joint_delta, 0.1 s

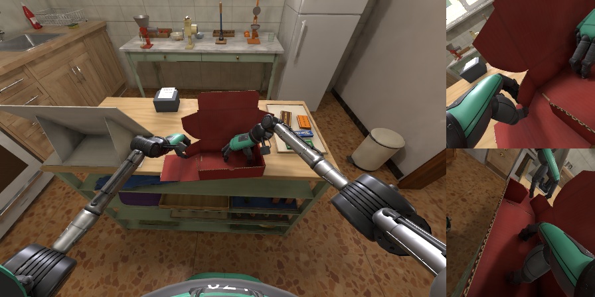R joints 50 13 -47 53 74 -66 -65, 548 -38 836, 0 1 -100, 14 99 1, 79, tips 15 -2 124, 24 93 126, 7 92 124, -10 41 65, -21 39 59. L joints 18 27 -21 92 30 -50 16, 557 172 861, 13 -23 -96, -98 13 -17, 17, tips 15 -33 124, 23 -70 125, 6 -60 125, -10 -40 66, -22 -39 60. Torso joints 337. Base. Head 2 45. Camera 96 3 1394, 68 3 -73, 4 -100 0

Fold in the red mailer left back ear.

R501490493472493506490498t501503501i500500500m500501501r500500500l500500500 L490495476533429506498494t500496500i500500500m500505500r500500500l500500500 B500500500 E499500
